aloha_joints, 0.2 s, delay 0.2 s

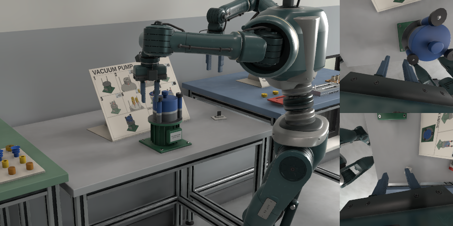R joints 117 54 -112 131 -78 81 2, 333 -193 263, 0 -1 -100, 95 -31 0, 46. L joints 97 34 -102 99 -87 81 13, 469 132 204, 1 0 -100, -77 -64 -1, 36. Torso joints 457. Base. Camera -210 1540 655, 37 -87 -31, -92 -39 0
[1.685, 0.597, -1.782, 1.721, -1.511, 1.412, 0.228, 0.33, 2.047, 0.947, -1.946, 2.295, -1.357, 1.415, 0.028, 0.42, 0.457, 0.000, 0.000, 0.000]

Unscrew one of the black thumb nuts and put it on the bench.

[1.685, 0.572, -1.777, 1.785, -1.511, 1.413, 0.310, 0.33, 2.046, 0.947, -1.947, 2.293, -1.358, 1.415, 0.026, 0.42, 0.456, 0.000, 0.000, 0.000]
